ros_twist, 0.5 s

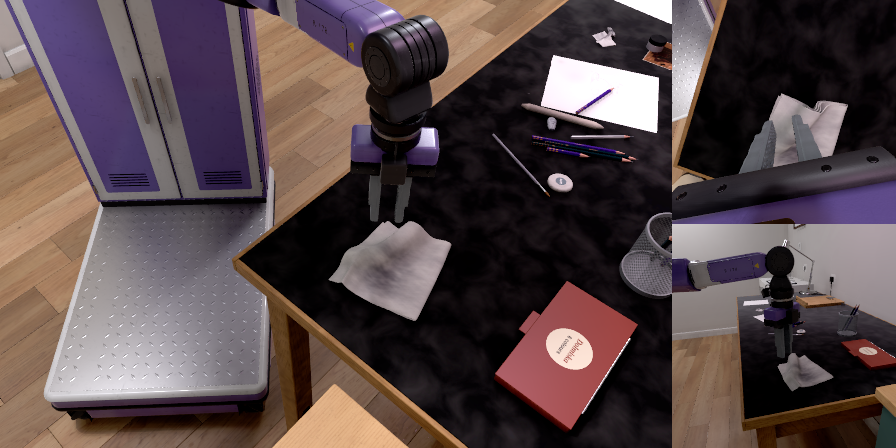R 381 489 817, 0 1 -100, 11 99 1, 24. Camera 920 382 1436, -64 4 -77, 5 100 1

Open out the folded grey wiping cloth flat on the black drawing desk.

twist: {linear: {x: -0.011, y: 0.010, z: -0.021}, angular: {x: -0.01, y: 0.00, z: 0.06}}
gripper: {position: 0.016}
